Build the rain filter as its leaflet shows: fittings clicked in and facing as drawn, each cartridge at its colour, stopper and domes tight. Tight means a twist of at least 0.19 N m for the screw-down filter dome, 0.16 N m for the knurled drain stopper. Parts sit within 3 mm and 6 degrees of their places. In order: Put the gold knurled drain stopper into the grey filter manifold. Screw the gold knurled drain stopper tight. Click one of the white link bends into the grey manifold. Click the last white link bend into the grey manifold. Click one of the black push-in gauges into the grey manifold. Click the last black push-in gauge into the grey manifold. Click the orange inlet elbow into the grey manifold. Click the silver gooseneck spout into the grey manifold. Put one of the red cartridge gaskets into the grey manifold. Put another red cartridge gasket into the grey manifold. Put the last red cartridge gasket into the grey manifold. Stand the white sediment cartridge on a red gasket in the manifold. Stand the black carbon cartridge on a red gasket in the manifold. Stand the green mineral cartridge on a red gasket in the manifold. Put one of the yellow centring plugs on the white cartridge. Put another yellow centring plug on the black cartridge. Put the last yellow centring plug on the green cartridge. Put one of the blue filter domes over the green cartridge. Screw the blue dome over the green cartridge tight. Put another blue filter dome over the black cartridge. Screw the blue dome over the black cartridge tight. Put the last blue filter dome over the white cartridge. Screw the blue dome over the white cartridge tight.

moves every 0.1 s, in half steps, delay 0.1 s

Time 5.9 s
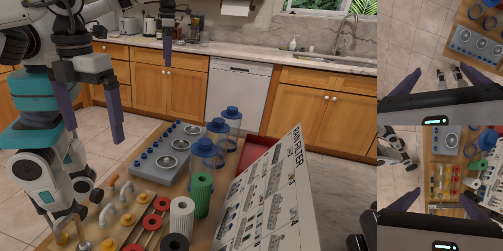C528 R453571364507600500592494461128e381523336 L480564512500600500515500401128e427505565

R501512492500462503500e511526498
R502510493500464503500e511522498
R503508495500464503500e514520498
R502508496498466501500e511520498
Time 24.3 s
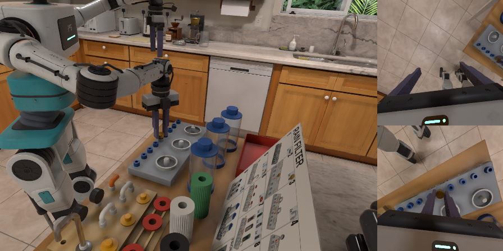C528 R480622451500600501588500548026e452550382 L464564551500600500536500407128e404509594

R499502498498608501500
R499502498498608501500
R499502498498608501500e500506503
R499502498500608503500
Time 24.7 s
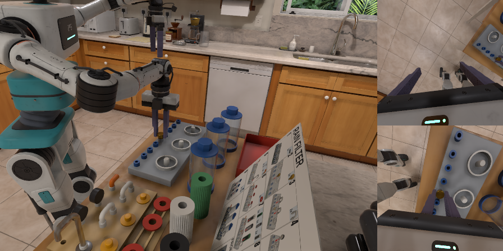C528 R480622451500600501595500468026e451552382 L464564551500600500536500407128e404509594

R499502498500608503500
R499502498500608503500
R499502498500608503500
R499502498500608503500e498508501
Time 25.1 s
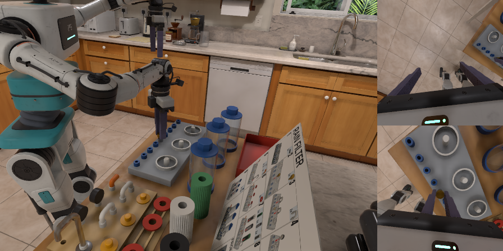C528 R480622451500600500532500405026e450555382 L464564551500600500536500407128e404509594

R499502498501608502500
R499502498500608500500
R499502498498608501500
R499502498500608500500
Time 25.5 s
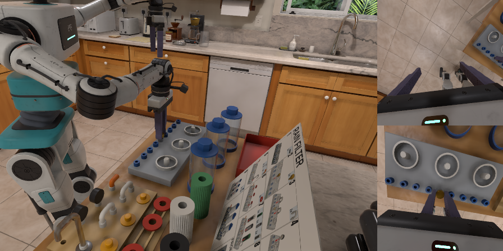C528 R480622451500600500463500407026e450557382 L464564551500600500536500407128e403509594

R499502498500608500500e496512501
R499502498498608501500
R500502500498608501500
R500502500500600500500e497512503
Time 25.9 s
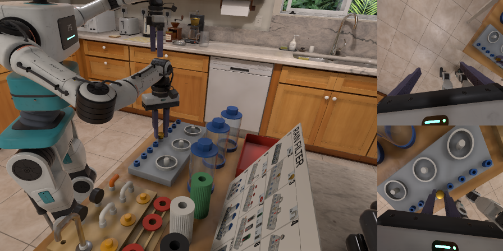C528 R480622451500600500407500464026e449560383 L464564551500600500536500407128e404509594

R500502500500562500500
R500502500501522502500
hold
hold
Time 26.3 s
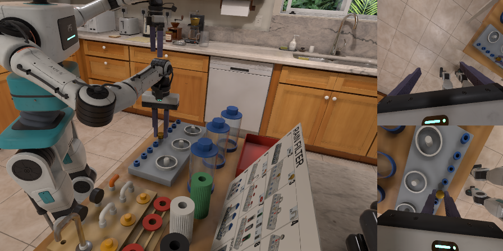C528 R480622451500600500401500511026e448562383 L464564551500600500536500407128e404509594

R500502500498500501514
R500502500498500501513
hold
hold
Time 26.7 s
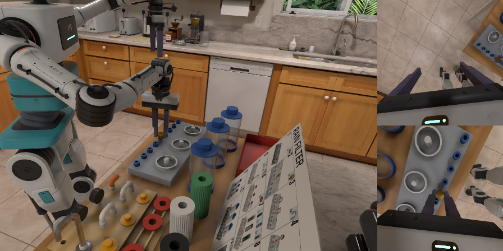C528 R480622451500600500401500512026e448562383 L464564551500600500536500407128e404509594

R500500500
hold
hold
hold
R500500500500454500500
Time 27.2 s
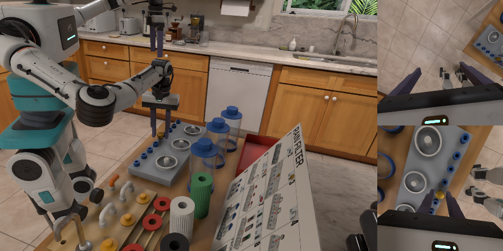C528 R480623451499600500401499512039e448562383 L464564551500600500536500407128e404509594

R500500500502408499500
R500500500502392499500
R500500500500392500500e506480498
R500500500500392500500
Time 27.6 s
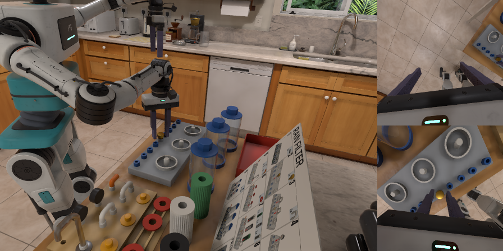C528 R480623451500600500414500449039e449560383 L464564551500600500536500407128e404509594

R503498500500392500500
R500500500501392502500
R500500500500392500500
R500500500500392500500e505482496
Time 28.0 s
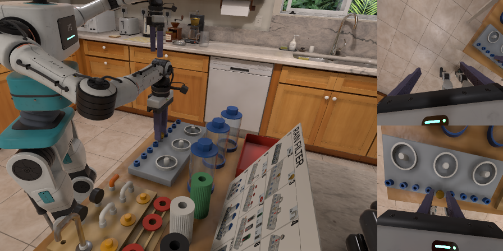C528 R480622451500600500488500401039e450556382 L464564551500600500536500407128e404509594

R498500501500392500500
R500498500500394500500
R500500500500392500500
R500500500500392500500
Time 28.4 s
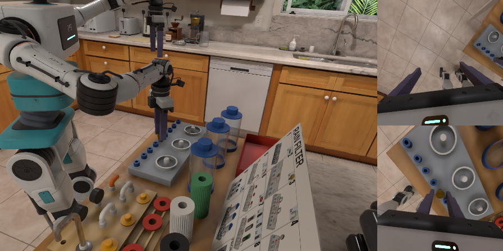C528 R480622451500600500556500417039e451554382 L464564551500600500536500407128e403509594

R500500500500392500500
R500500500503392500500e503484497
R500500500503392500500
R500498500500392500500
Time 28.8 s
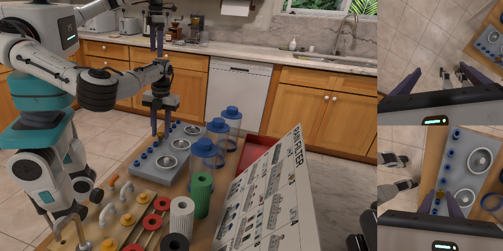C528 R480622451499600501600501494039e451551382 L464564551500600500536500407128e404509594

R500500500499392498500
R500500500502392499500
R500500500502392499500
R500500500500392500500e503486500
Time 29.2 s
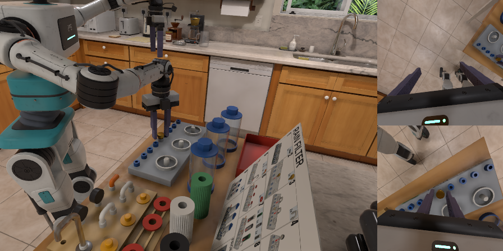C528 R480622451499600500579500561039e452550382 L464564551500600500536500407128e404509594

R500500500500392500500
R501498502500392500500
R500500500500392500500
R500500500502392499500
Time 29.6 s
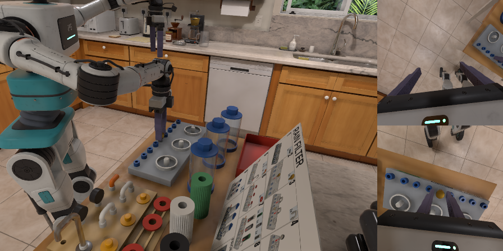C528 R480622451499600500510500600039e452548382 L464564551500600500536500407128e404509594

R500500500503392500500e502490499
R500500500500392500500
R500500500500400500500
R500500500500438500500
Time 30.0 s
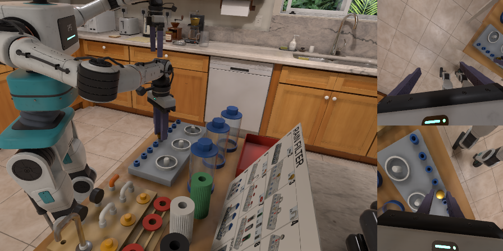C528 R480622451500600500434500575039e452546382 L464564551500600500536500407128e404509594

R502500499500478500500
hold
hold
R498500501500502500461
hold
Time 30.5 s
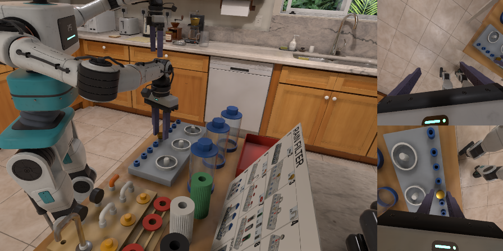C528 R480622451500600500422500562039e453546382 L464564551500600500536500407128e404509594

R500500500
hold
hold
hold
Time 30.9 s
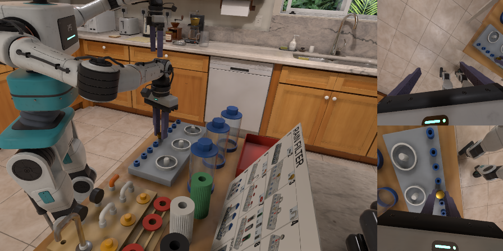C528 R480622451500600500422500563026e453546382 L464564551500600500536500407128e404509594

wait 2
R500500500500544500500
R500500500500590500500e500500500
R500500500500608500500
R500500500500608500500
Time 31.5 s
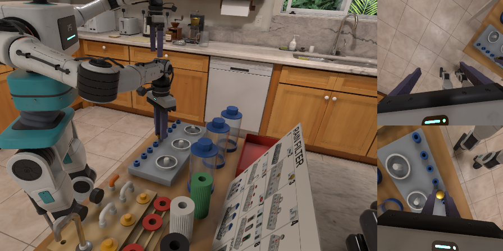C528 R480622451500600500446500584026e452546382 L464564551500600500536500407128e404509594

R500500500500608500500
R500500500500608500500
R500500500498608501500e499504498
R500500500498608501500
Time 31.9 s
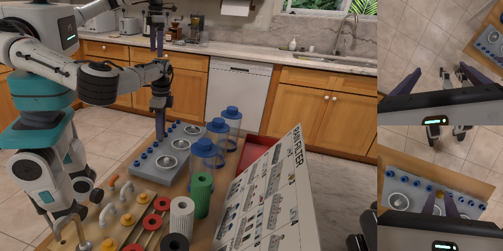C528 R480622451500600500525500597026e452548382 L464564551500600500536500407128e404509594

R500500500498608501500
R499500498498608501500
R499500498498608501500e500506503
R499500498498608501500
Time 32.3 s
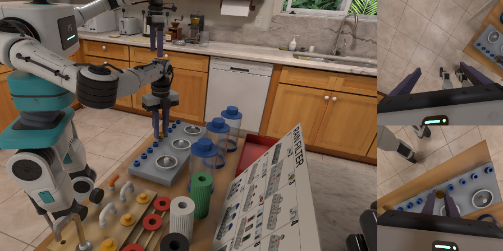C528 R480622451500600501588500548026e451550382 L464564551500600500536500407128e404509594

R499500498498608501500
R499500498498608501500
R499502498498608501500e500506503
R499502498500608503500
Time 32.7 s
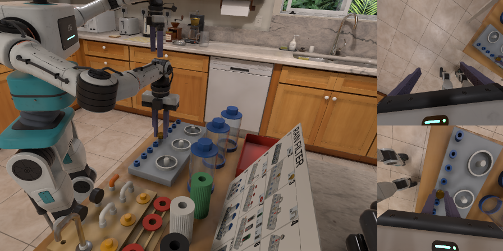C528 R480622451500600500591500459026e451552382 L464564551500600500536500407128e404509594

R499502498500608503500
R499502498500608503500
R499502498500608503500
R499502498500608500500e497508500
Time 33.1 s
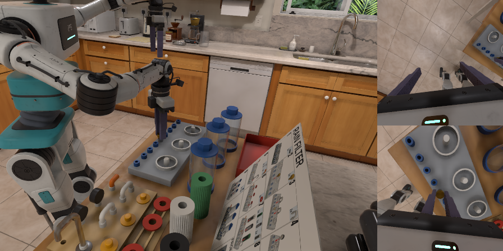C528 R480622451500600500543500410026e451554382 L464564551500600500536500407128e404509594

R499502498500608500500
R499502498501608502500
R499502498500608503500
R499502498498608501500
